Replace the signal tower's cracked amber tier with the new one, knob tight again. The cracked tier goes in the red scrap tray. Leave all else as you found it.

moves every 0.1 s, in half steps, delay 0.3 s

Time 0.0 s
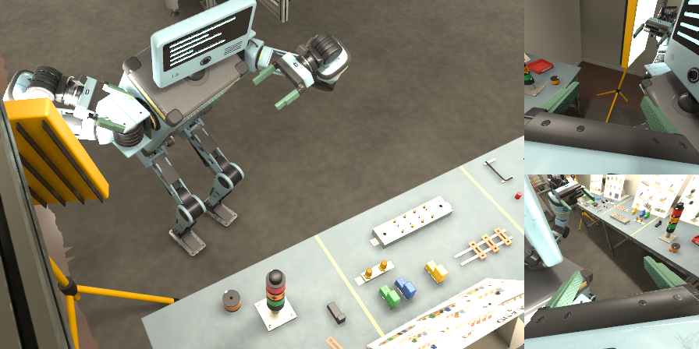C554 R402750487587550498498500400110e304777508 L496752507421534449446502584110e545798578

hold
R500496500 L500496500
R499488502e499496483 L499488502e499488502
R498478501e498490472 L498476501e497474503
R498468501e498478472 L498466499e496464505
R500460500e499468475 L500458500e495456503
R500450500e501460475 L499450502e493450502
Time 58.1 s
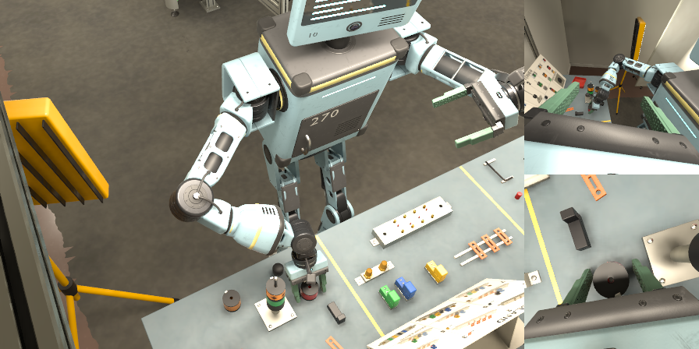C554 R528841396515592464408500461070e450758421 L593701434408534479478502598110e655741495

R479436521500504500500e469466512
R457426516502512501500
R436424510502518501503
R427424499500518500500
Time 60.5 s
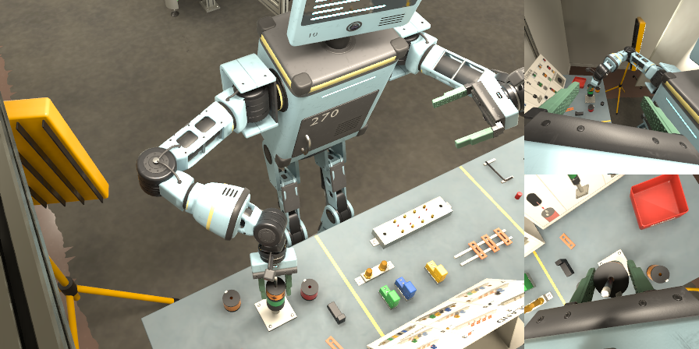C554 R503808382506592461401500484048e430745434 L593701434408534479478502598110e655741495

R500500500500500500490
hold
hold
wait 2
R500480500
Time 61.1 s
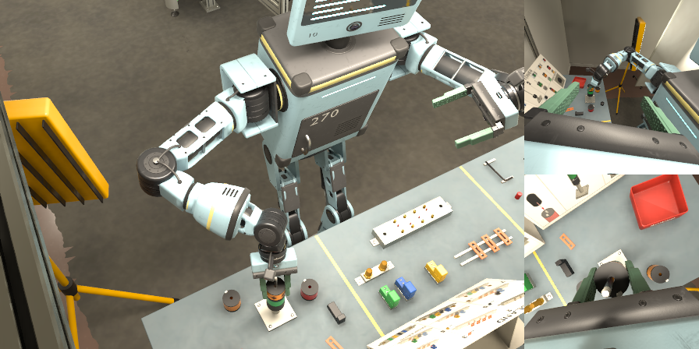C554 R503808382506592461401500484048e430745433 L593701434408534479478502598110e655741495

R500458500
R500432500
R499418502
R500412500
R500420500
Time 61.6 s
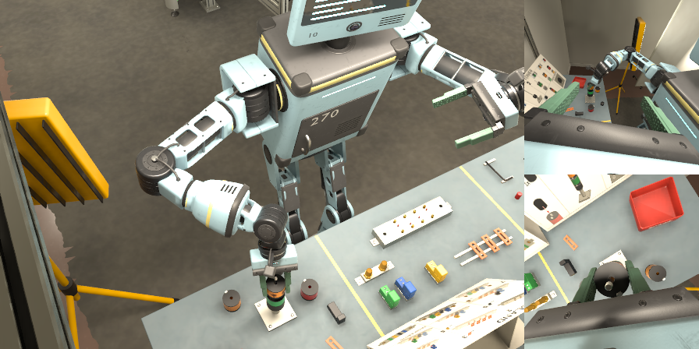C554 R503802382506592461401500484048e430744434 L593701434408534479478502598110e655741495

R500442500
R500464500
R501484498
hold
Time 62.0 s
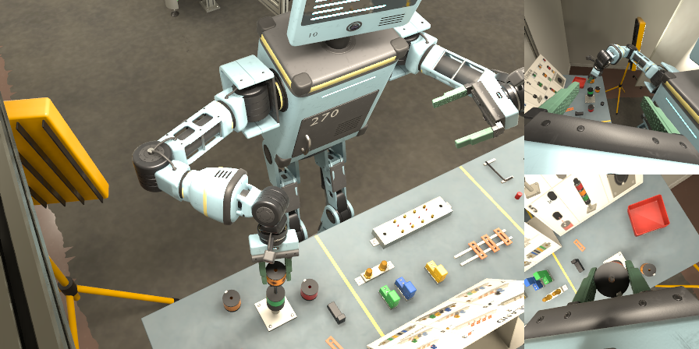C554 R503784382506592461401500484048e430740434 L593701434408534479478502598110e655741495

R502500501
hold
hold
hold
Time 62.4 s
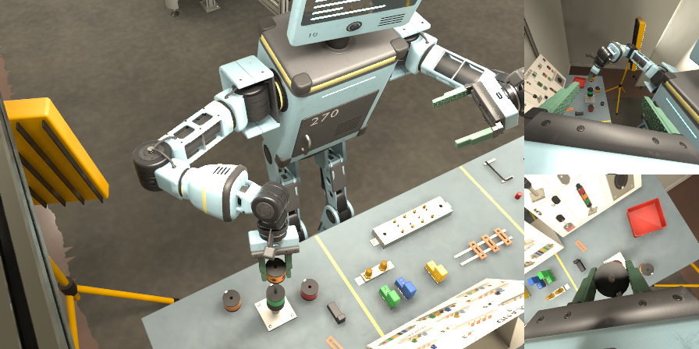C554 R503781381506592461401500484048e430739434 L593701434408534479478502598110e655741495

R482500476500502500500
R463504451500504500500e494496506
R451520435500506500500
R444540429500508500500
R446562431500508500500
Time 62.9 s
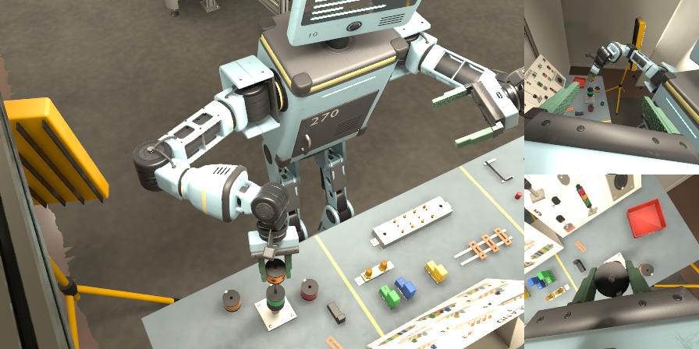C554 R502780380506592461401500485048e430739434 L593701434408534479478502598110e655741495

R451570435498506499500
R455576441498506501500
R455580442499508502500
R457580443500508500500
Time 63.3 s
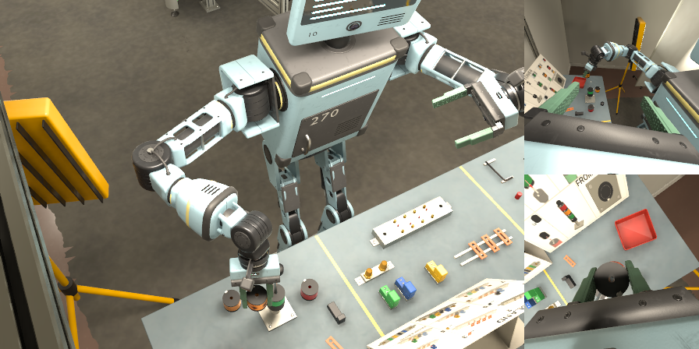C554 R491789365504592462400500490048e429741435 L593701434408534479478502598110e655741495

R456582445498506499500
R455582447498506499500
R457578447498508499500e530518476
R467562459
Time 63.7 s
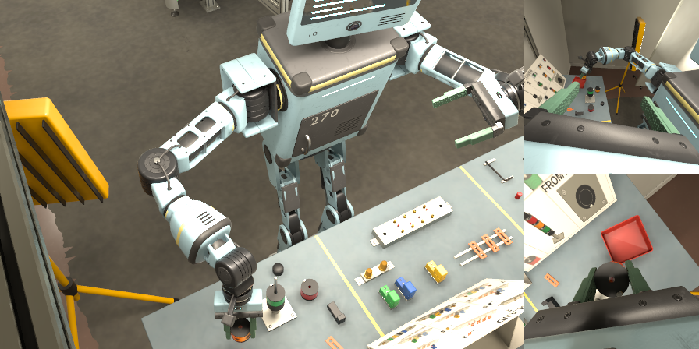C554 R481806352502592462400500495048e432745432 L593701434408534479478502598110e655741495

R476544470499504502500
R488522484
hold
hold
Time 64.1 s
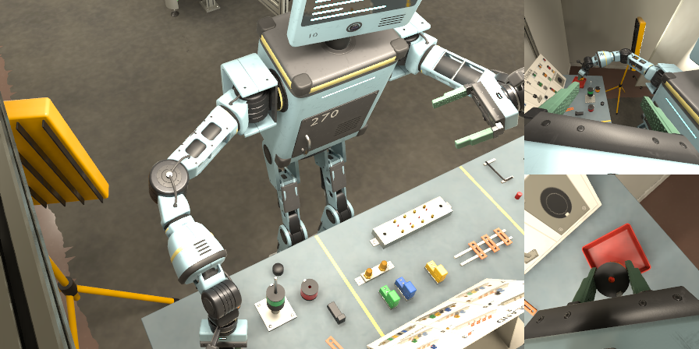C554 R472823341500592461400500500048e438750428 L593702434408534479478502598110e655741495

hold
R499520483
R497544468
R499558475
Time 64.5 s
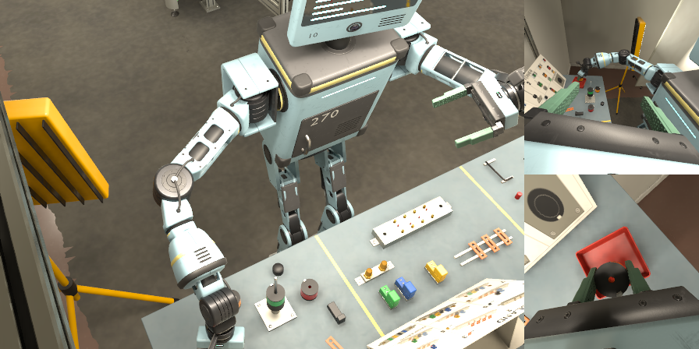C554 R470825339499592461400500501048e439751426 L593701434408534479478502598110e655741495

R500556487
R499544498
R500528500
R500512500
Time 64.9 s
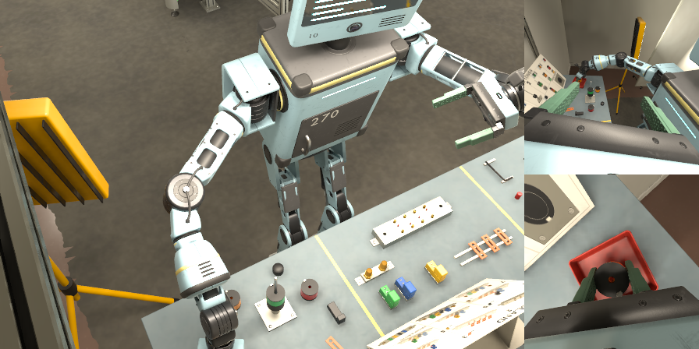C554 R470835334499592462400500501048e446755423 L593701434408534479478502598110e655741495

R500504500
hold
hold
R499504502500500500517
hold
